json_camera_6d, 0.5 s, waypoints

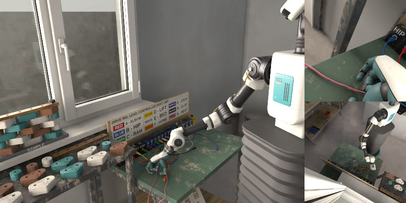R 24 395 1332, -2 100 6, -98 -3 22, 19, tips 17 23 106, 17 71 108, 6 44 74, -10 40 66, -22 39 59. Base. Camera 783, -4 -95 -30
{"arm": {"position": [0.024, 0.395, 1.332], "rotation": [-0.220, 0.051, -0.974, -0.975, -0.033, 0.219], "gripper": 0.019, "thumb": [0.017, 0.023, 0.106], "index": [0.017, 0.071, 0.108], "middle": [0.006, 0.044, 0.074], "ring": [-0.010, 0.040, 0.066], "little": [-0.022, 0.039, 0.059]}, "base": [0.000, 0.000, 0.000]}

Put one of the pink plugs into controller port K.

{"arm": {"position": [0.022, 0.338, 1.313], "rotation": [-0.220, 0.051, -0.974, -0.975, -0.033, 0.219], "gripper": 0.019, "thumb": [0.017, 0.023, 0.106], "index": [0.017, 0.070, 0.108], "middle": [0.006, 0.044, 0.074], "ring": [-0.010, 0.040, 0.066], "little": [-0.022, 0.039, 0.059]}, "base": [0.000, 0.000, 0.001]}
